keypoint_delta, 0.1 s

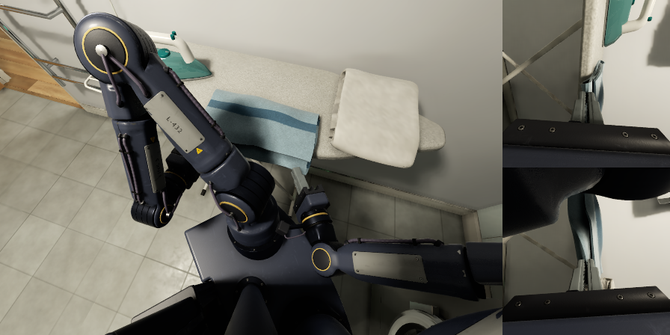R 125 510 235, -20 15 97, 5 -99 16, 4. L -151 511 324, 32 23 92, 7 -97 22, 3. Camera 1404, 0 90 44, 100 0 0

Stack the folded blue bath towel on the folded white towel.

R499500497500505500501496501 L499497498500501500499510497
